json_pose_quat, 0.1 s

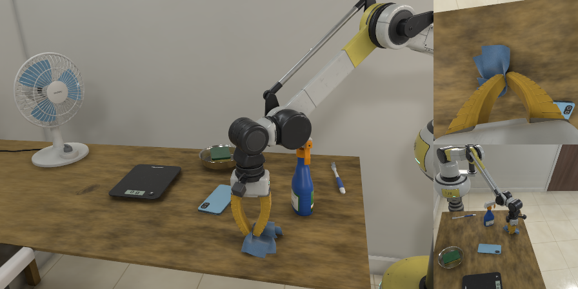R 602 466 15, 0 0 -100, 100 7 0, 2. Camera 415 1323 620, 27 -88 -38, -96 -27 -7
{"arm": {"position": [0.602, 0.466, 0.015], "rotation": [0.002, 0.681, 0.732, 0.000], "gripper": 0.002}}

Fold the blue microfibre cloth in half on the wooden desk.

{"arm": {"position": [0.607, 0.466, 0.015], "gripper": 0.030}}
